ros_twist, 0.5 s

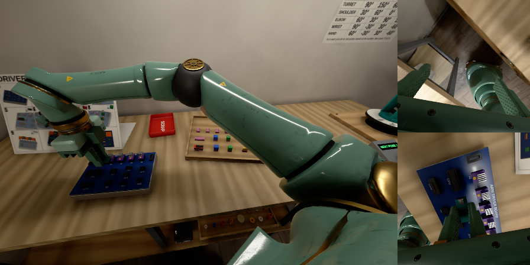R 563 26 95, -1 -1 -100, 82 -58 -1, 17. L 452 360 237, 0 0 -100, 0 -100 0, 110. Base. Head -38 40. Camera 182 -51 412, 61 -47 -64, -61 -79 0

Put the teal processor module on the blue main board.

right_twist: {linear: {x: 0.025, y: 0.070, z: -0.048}, angular: {x: 0.00, y: 0.00, z: 0.10}}
right_gripper: {position: 0.000}
left_twist: {linear: {x: 0.000, y: 0.000, z: 0.000}, angular: {x: 0.00, y: 0.00, z: 0.00}}
left_gripper: {position: 0.110}
cmd_vel: {linear: {x: 0.000, y: 0.000}, angular: {z: 0.000}}
head: {pan: 0.00, tilt: 0.00}
